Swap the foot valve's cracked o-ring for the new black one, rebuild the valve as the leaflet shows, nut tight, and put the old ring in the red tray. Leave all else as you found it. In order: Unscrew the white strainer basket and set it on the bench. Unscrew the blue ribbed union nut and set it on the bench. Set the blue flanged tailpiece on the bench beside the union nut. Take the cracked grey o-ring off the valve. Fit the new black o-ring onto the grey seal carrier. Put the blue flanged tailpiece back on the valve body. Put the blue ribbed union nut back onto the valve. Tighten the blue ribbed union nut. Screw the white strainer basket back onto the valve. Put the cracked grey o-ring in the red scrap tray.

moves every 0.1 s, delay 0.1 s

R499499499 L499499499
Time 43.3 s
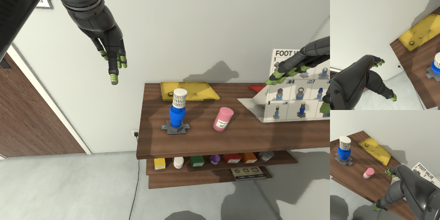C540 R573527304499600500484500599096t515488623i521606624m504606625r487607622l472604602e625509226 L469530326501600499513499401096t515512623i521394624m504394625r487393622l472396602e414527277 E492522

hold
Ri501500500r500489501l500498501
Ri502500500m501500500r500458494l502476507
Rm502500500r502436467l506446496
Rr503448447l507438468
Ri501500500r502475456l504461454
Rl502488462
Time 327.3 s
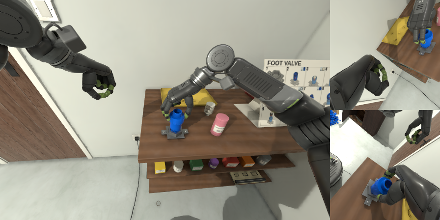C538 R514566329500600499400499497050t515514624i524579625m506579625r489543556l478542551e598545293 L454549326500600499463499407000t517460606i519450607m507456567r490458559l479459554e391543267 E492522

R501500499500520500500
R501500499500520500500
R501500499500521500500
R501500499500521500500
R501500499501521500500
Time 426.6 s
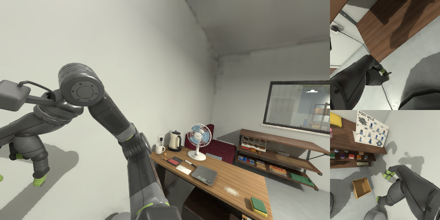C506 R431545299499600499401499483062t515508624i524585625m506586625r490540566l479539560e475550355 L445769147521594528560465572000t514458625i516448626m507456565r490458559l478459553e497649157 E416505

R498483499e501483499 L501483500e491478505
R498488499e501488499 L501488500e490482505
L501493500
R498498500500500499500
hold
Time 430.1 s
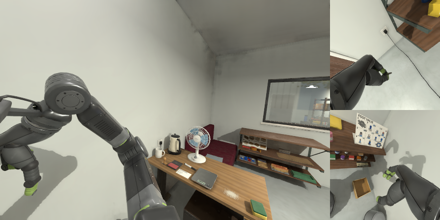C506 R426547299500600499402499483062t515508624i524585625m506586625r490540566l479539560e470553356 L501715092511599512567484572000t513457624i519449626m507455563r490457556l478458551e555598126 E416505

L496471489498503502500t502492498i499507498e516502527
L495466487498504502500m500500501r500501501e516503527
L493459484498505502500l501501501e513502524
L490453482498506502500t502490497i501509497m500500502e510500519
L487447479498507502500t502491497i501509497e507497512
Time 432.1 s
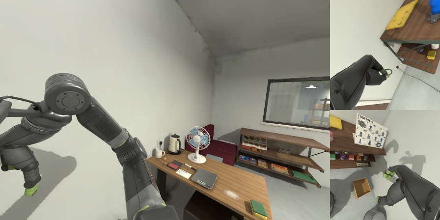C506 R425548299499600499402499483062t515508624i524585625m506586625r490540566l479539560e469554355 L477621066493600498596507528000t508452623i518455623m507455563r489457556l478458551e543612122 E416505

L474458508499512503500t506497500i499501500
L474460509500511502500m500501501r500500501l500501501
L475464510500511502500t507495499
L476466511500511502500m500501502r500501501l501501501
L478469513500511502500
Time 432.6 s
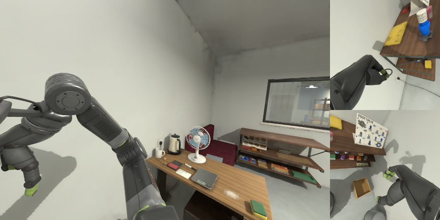C506 R426547299499600499402499483062t515508624i524585625m506586625r490540566l479539560e469554355 L464601070488599499599512507000t508454623i518454624m507455563r490457557l478459552e535603110 E416505

L478472515500510502500
L477475517501510501500
L476476518500509501500
L477479517500509501500
L477481518500509501500
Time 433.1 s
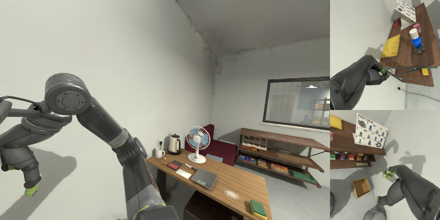C506 R426547299499600499402499483062t515508624i524585625m506586625r490540566l479539560e469554355 L453588078486599501598515491000t508454623i518454624m507456564r490458557l479459552e526596102 E416505

L478483518501508501500
L478484518501508501500
L479486518500508501500
L480488518500507501500
L485491515500505501500
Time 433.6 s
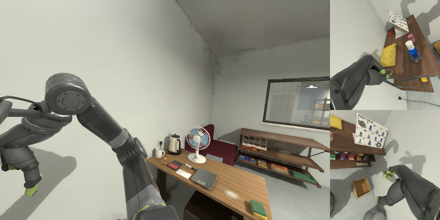C506 R426547299499600499402499483062t515508624i524585625m506586625r490540566l479539560e469554356 L443580087485599504596516476000t508454623i518454624m507456564r490458557l479459552e518592097 E416505

L492495509
hold
hold
hold
hold
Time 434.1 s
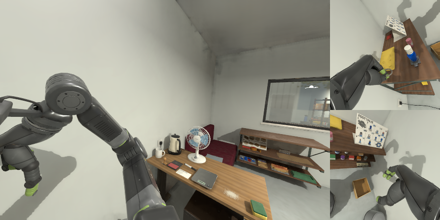C506 R426547299499600499402499483062t515508624i524585625m506586625r490540566l479539560e469554356 L440579090484599505595517473000t508454623i518454624m507456564r490458557l479459552e517591097 E416505

hold
L497499501
hold
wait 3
E510503
E528507
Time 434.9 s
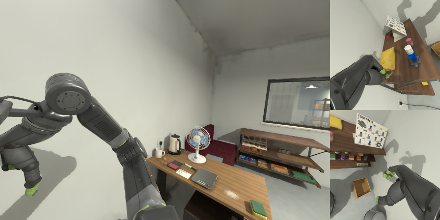C506 R426547299499600499401499483062t515508624i524585625m506586625r490540566l479539560e469554356 L439579090484599505595517473000t508454623i518454624m507456564r490458557l479459552e517591096 E416505

E553513
E578518
E603524
E625529
L499499502 E643534
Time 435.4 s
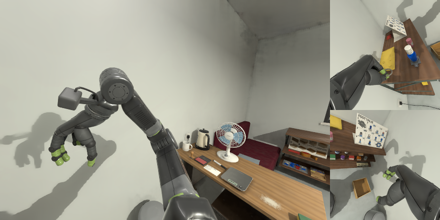C512 R457545321499600499402499519062t515508624i524585625m506586625r490540566l479539560e517552358 L394576121487599510579517441000t508454623i518454624m507456564r490458557l479459552e469588099 E437510

E658538
E669540
E676542
E678542
E674541
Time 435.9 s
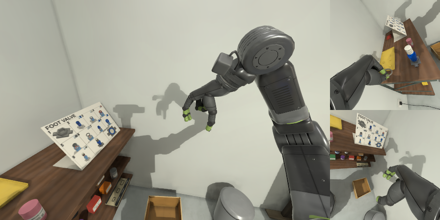C526 R546539320499600500453499588062t515508624i524585625m506586625r490540566l479539560e613546297 L351570242499599517504517402000t508454623i518454624m507456564r490458557l479459552e381583171 E488522

E666540
E654537
E638533
E618528
E594522
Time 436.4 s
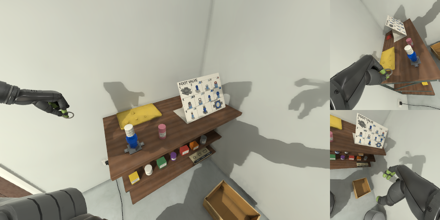C537 R601535255500600501536499593062t515508624i524585625m506586625r490540566l479539560e627542189 L414566351512599511428517432000t508454623i518454624m507456564r490458557l479459552e380578281 E537534

E569516
E542510
hold
hold
hold
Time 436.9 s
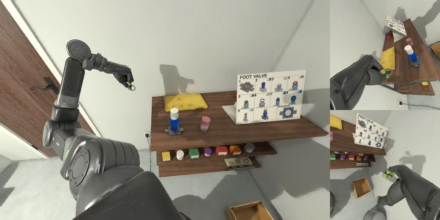C540 R604534224500600501562499578062t515508624i524585625m506586625r490540566l479539560e609540153 L455565372515599507411517457000t508454623i518454624m507456564r490458557l479459552e402577315 E555538

hold
hold
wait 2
B505502495
B514507485
B526513473
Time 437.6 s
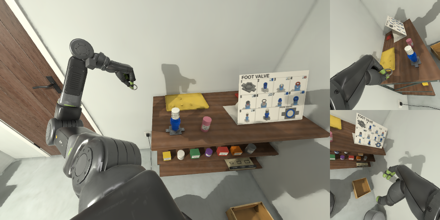C540 R605533224500600501563499578062t515508624i524585625m506586625r490540566l479539560e610541155 L456564372516598508411517457000t508454623i518454624m507456564r490458557l479459552e403577318 E555538

B537518462
B546522453
B553525446
B556526443
B558526440
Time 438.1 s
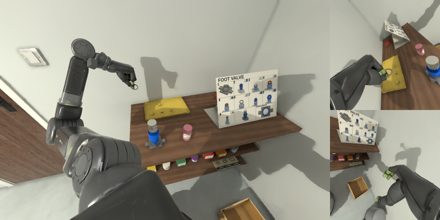C541 R605534224500600501563499578062t515508624i524585625m506586625r490540566l479539560e610540153 L457565372515599507411517457000t508454623i518454624m507456564r490458557l479459552e403577316 E555538

B555525443
B550523448
B543520456
B534516464
B523511475
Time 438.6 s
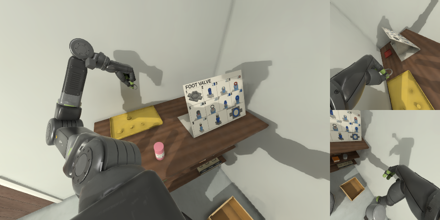C541 R605534223500600501563500578062t515508624i524585625m506586625r490540566l479539560e608540151 L456565371515599507411516457000t508454623i518454624m507456564r490458557l479459552e402577314 E555538

B511505488
hold
hold
hold
hold
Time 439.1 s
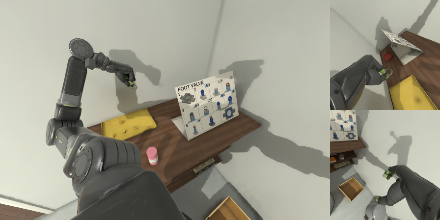C540 R605533223500600501563499578062t515508624i524585625m506586625r490540566l479539560e609541153 L456564372515599507411517457000t508454623i518454624m507456564r490458557l479459552e402577317 E555538

hold
hold
hold
hold
L507500504
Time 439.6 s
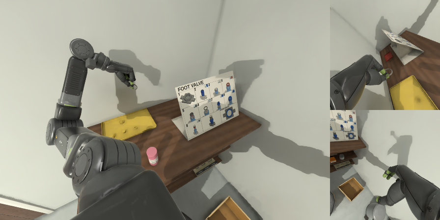C541 R604534223500600501563499578062t515508624i524585625m506586625r490540566l479539560e609540153 L456565372515599507411517457000t508454623i518454624m507456564r490458557l479459552e402577316 E555538

R502500500 L513502509
L519504513500500499500
L521505513e506500509
L522506514501501499500e509503512
L523506515501501499500
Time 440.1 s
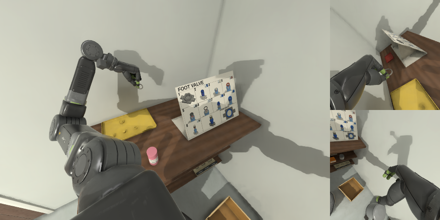C541 R604533224500600501563499578062t515508624i524585625m506586625r490540566l479539560e609540153 L464567378516598507411518458000t508454623i518454624m507456564r490458557l479459552e405576320 E555538

L525508516501501498500
L526509517
L527511517501500499500i501504499
L527511517501500499500i500503499
L527512517501501498500t508493498i501504498
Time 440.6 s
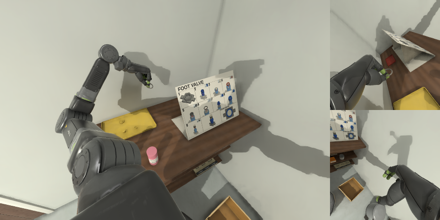C541 R604533223500600501563499578062t515508624i524585625m506586625r490540566l479539560e609540153 L476572386518598508411520459000t508454623i518454624m507456564r490458557l479459552e408574325 E555538

L526513517501501498500t508492498i501506498m500500499r500499499
L525516517501501498500t507493498i500504498l500499499
L524518516t507492498i500505498
L523518516501500498500t507491497i500507497m500500499e504491507
L522518515501501498500t508489497i502509497r500500499
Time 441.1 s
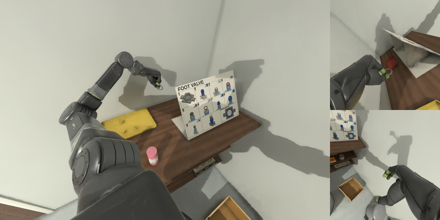C541 R604533223500600501563499578062t515508624i524585625m506586625r490540566l479539560e609540153 L488580395521597508411523461000t508453623i518455624m506455563r490457557l478458551e411570330 E555538

L521518514t508488496i502510496
L521518512501501499500t508487496i502511495
L519519512502500499500i499507497
L516519512502500498500t507489496
L514517510t509487496i501507497
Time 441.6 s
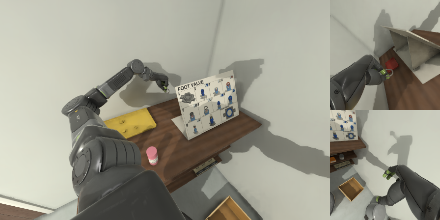C541 R604533223500600501563499578062t515508624i524585625m506586625r490540566l479539560e609540153 L498590402523597510411525462000t507453623i518457623m506455563r490457556l478458551e414567334 E555538

L514516508500501499500t509489497i501507497
L513515507500501499500t509494499i500502499m500500499
L511513505t508496499i499500500m500500501
L507507503r500500501l500500501
L503502500501500500500
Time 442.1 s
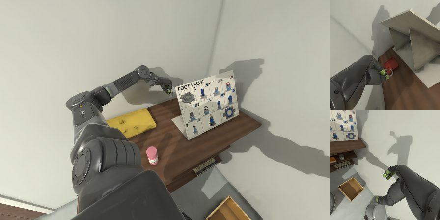C541 R604533223500600501563499578062t515508624i524585625m506586625r490540566l479539560e609540153 L503597405525596509411527463000t508454623i518456623m506455564r490457556l478458551e417564337 E555538

Lm500501501l501501501
hold
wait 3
L500498499
hold
hold
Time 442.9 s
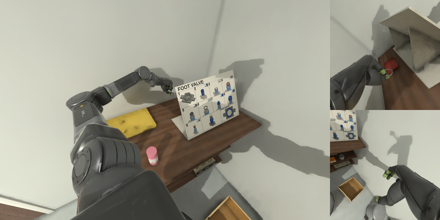C541 R604533223500600501563499578062t515508624i524585625m506586625r490540566l479539560e609540153 L503597405525596510411527463000t508454623i518456623m506456564r490457557l479459552e416564336 E555538

L501499499t507495499i500502499m500500501r500501501
hold
hold
Lt508495500i500501500e501505500
Le502509500
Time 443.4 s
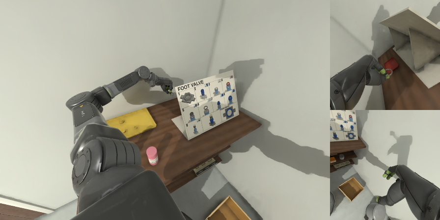C541 R604533223500600501563499578062t515508624i524585625m506586625r490540566l479539560e609540153 L503597405525596510411527463000t508454623i518456623m506456565r490458558l479459552e416565336 E555538

Lt508495499e503512500
Lt507495499e503512500
Le504513500
Le505515500
Lt506495499e506515500
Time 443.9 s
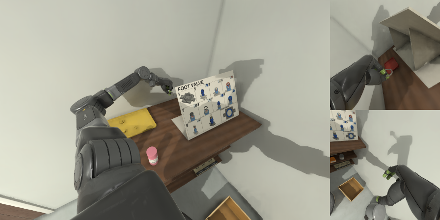C541 R604533224500600501563499578062t515508624i524585625m506586625r490540566l479539560e609540152 L503598405525596510411527463000t508454623i518455623m506455565r490458558l479459552e418572336 E555538

Le506517500
Le506515500
hold
hold
hold
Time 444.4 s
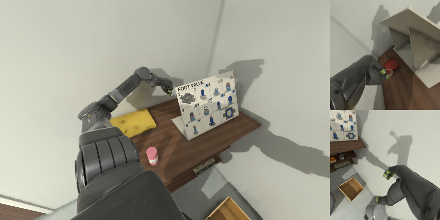C541 R604534224500600501563499578062t515508624i524585625m506586625r490540566l479539560e609540152 L503598405525596510411527463000t508454623i518455623m506455565r490458558l479459552e421577336 E555538

hold
L503502501
L506506503
L508510504t505495499
L509511505500501499500
L511512506
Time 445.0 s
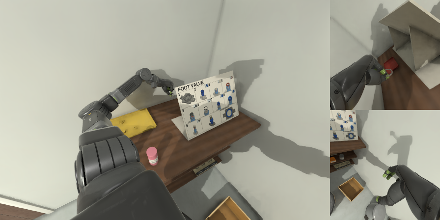C541 R604534224500600501563499578062t515508624i524585625m506586625r490540566l479539560e609540152 L505601407525596510411527463000t507454623i518455623m506455565r490458558l479459552e422576338 E555538

L513513507
L513514507
L514513508i501503499
L515513508501501499500
L516512509
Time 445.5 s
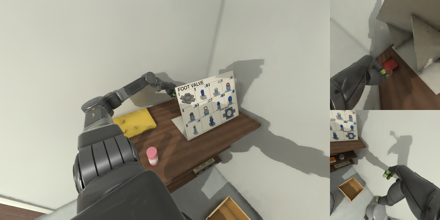C541 R604534224500600501563499578062t515508624i524585625m506586625r490540566l479539560e609540152 L512608411526596509411527464000t507454623i518456623m506455565r490458558l479459552e425571342 E555538

L516512510t505493498i500504498m500500499r500499499
L516512510t505495499i500501499
L517512510
L519511510t508495499i500501500
L521509512t507495499m500500501
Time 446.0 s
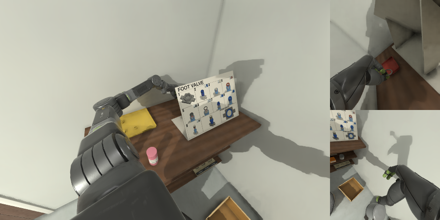C541 R604534224500600501563499578062t515508624i524585625m506586625r490540566l479539560e609540152 L519615416527596509411528465000t508454623i518456623m506455564r490457557l479459552e436579345 E555538

L523508513
L524506515t507495499
L523504514t507494499i500503499
L521504513t506495499
L519505511t507495499i500502499m500501500
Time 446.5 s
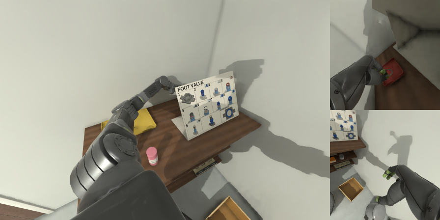C541 R604534224500600501563499578062t515508624i524585625m506586625r490540566l479539560e609540152 L530619423527596509411528465000t508454623i518455624m506455565r490457557l479459552e453585349 E555538

L515506509
L511506506t506495499
L506507503
L502508501
L500511499
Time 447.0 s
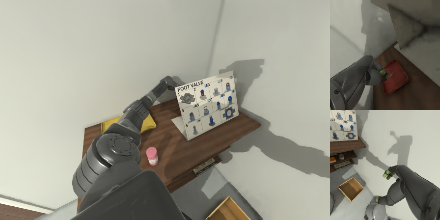C541 R604534224500600501563500578062t515508624i524585625m506586625r490540566l479539560e608540152 L536623427527596510411528465000t507455624i518456623m506456565r490457557l479459552e461586350 E555538

L499511499
L499507499
hold
hold
hold
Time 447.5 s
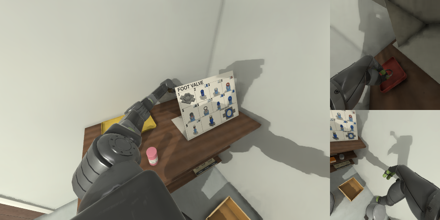C541 R604534224500600501563500578062t515508624i524585625m506586625r490540566l479539560e609540152 L536626427527596510411528465000t507455624i518456623m506456565r490457557l479459552e461587349 E555538

hold
hold
L499498499
hold
hold
Lt505494499r500500501
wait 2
L500499499
L500500500
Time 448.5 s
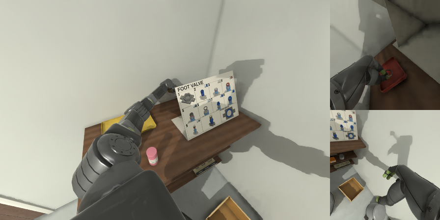C541 R604534224500600501563500578062t515508624i524585625m506586625r490540566l479539560e609540152 L536626427527596510411528465000t507455624i518456623m506456565r490457558l479459552e461587349 E555538

L500501499
L501501499
L501502499
hold
hold
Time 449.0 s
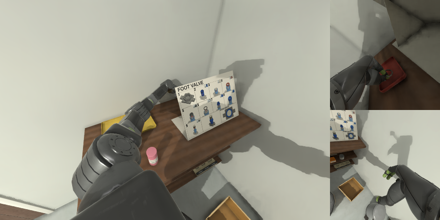C541 R604534224500600501563500578062t515508624i524585625m506586625r490540566l479539560e609540152 L536628427527596510411528465000t507455624i518456623m506456565r490457558l479459552e462588349 E555538

hold
Lt504495499
Lt501498500
Lt500501500i500499500
Li500498501
Lt501501499i499497501
Lt501502500i499495502
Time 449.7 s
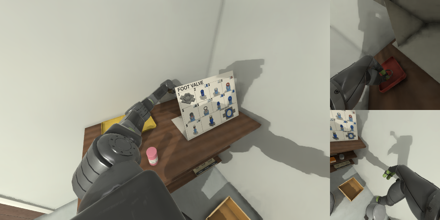C541 R604534224500600501563500578062t515508624i524585625m506586625r490540566l479539560e609540152 L536628427527596510411528465000t506457624i518457623m506456565r490457558l479459552e462588349 E555538

Lt502506500i498490502m500500501r500501501l500500501
Lt505511501i497478503m500501505r500500502l500502503
Lt507516501i497476502m500500506r500500502l500501505
Lt506515501m500500506r500500502
Lt504509500i500491499m500500502r500503504l500500503
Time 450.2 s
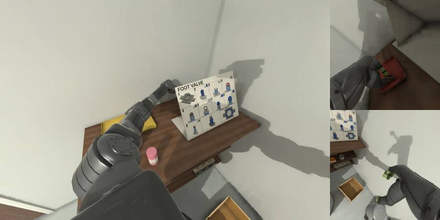C541 R604534224500600501563500578062t515508624i524585625m506586625r490540566l479539560e609540152 L536628427527596510411528465008t512470625i515436626m506456570r490458560l478461556e462588349 E555538

Lm500500502
Lm500500502r500502503l500500502
Lr500500502
Lt501501500l501500501
Lm500500501r500499501
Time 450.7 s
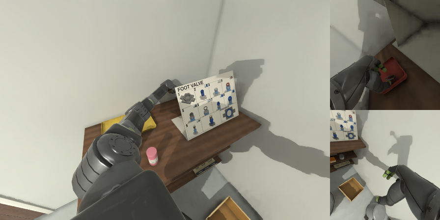C541 R604534224500600501563500578062t515508624i524585625m506586625r490540566l479539560e609540152 L536628427527596510411528465017t514475624i516430625m506456574r490460565l478461559e462588349 E555538

hold
Lr500500501
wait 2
L501499500
L503500500
L506500501
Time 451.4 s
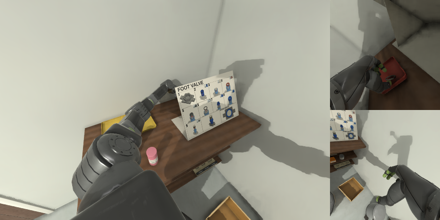C541 R604534224500600501563500578062t515508624i524585625m506586625r490540566l479539560e609540152 L536628428527596510411528465017t515476624i516430625m506457574r490460566l479461559e463588349 E555538

L507499501
L507498502
L508497502
L507497502
L507495502
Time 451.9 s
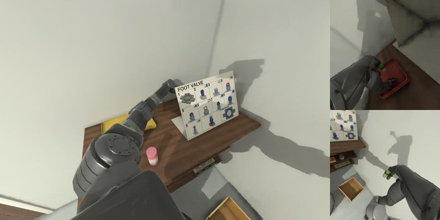C541 R604534224500600501563500578062t515508624i524585625m506586625r490540566l479539560e609540152 L540628429527596510411529465017t515476624i516430625m506457574r490460566l479461559e468587350 E555538

L505494502
L504492501
L502491500
L501490499
L500490499
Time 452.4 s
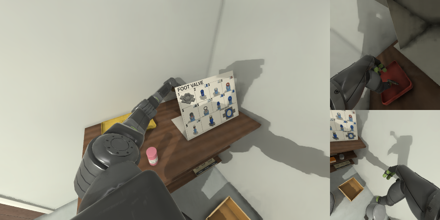C541 R604534224500600501563500578062t515508624i524585625m506586625r490540566l479539560e608540152 L542625430527596510411528465017t515476624i516430625m506457574r490460566l479461559e470585351 E555538

L499491499
L499490499
L500490499
L500491499
L500492499
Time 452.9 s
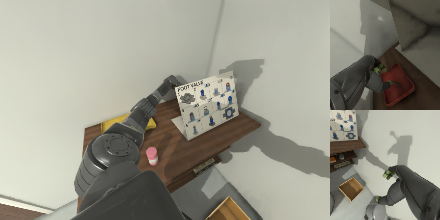C541 R604534224500600501563500578062t515508624i524585625m506586625r490540566l479539560e609540152 L542621430527596510411528465017t515476624i516430625m506457574r490460566l479461559e469584351 E555538

L499492499
L499492499
L499494499
hold
hold
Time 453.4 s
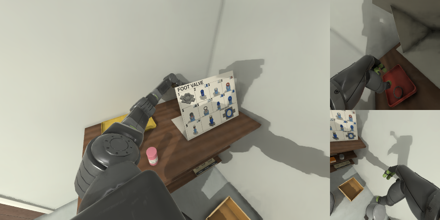C541 R604534224500600501563500578062t515508624i524585625m506586625r490540566l479539560e609540152 L542618430527596510411528465017t515476624i516430625m506457574r490460566l479461559e468583352 E555538

hold
L492497496
L484496492t500501500i499499500e475501499
L478494489
L477493488t500502500i500498500
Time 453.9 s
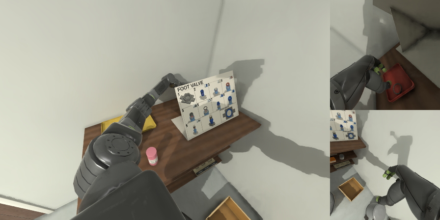C541 R604534224500600501563500578062t515508624i524585625m506586625r490540566l479539560e608540152 L537617428526596510411528465018t515476624i515430625m506456574r490460566l479461559e460583351 E555538

L477491487t500502500
L478489487t500503500i500498500
L478487487i500498500
L478485487t500503500i499497500
L476484485t500503500i500497500
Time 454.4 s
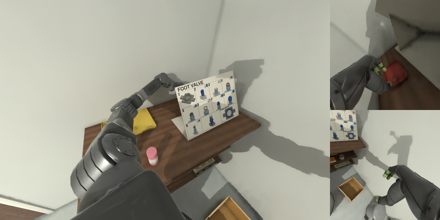C541 R604534224500600501563500578062t515508624i524585625m506586625r490540566l479539560e609540152 L526612421527596510411529465023t515480624i515427625m506456574r490460566l479461559e444581348 E555538

L475483484
L474479483t500504500i500496500
L476475483499499501500t500502500i500498500
L481474485t500505500i500495500
L487477487e482479493
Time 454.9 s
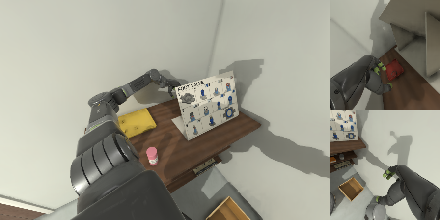C541 R604534224500600501563499578062t515508624i524585625m506586625r490540566l479539560e609540152 L514602414526596510411528464029t515484624i515422625m506456574r490460566l479461559e427566344 E555538

L488479488t500501500i500499500
L487476489t501505500i500496500
L486468489500499501500t501501500i500499500
L486462488t500506500i500494500
L488461488t500501500i500499500
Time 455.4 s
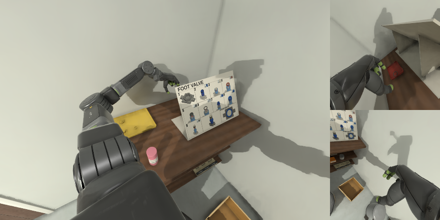C541 R604533223500600501563500578062t515508624i524585625m506586625r490540566l479539560e609540152 L507588408525596510411527463036t515489624i515418625m506456574r490460566l479461559e423570341 E555538

L490458489t500506500i500494500
L491456489t500502500i500499500
L493454488t500506500i500494500
L497454488500499500500t500503500i500499500
L501458489t500506500i500494500
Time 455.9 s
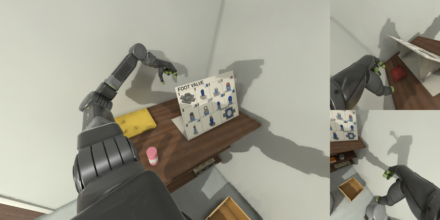C541 R604534224500600501563499578062t515508624i524585625m506586625r490540566l479539560e609540152 L503566403525596511411528463046t515495624i515411626m506456574r490460566l479461559e424566342 E555538

L503463489t500504500
L505467488499499501500t500506500i500493500
L508469487i500495500
L511469484500499500500t500506500i500495500
L512472481i500496500
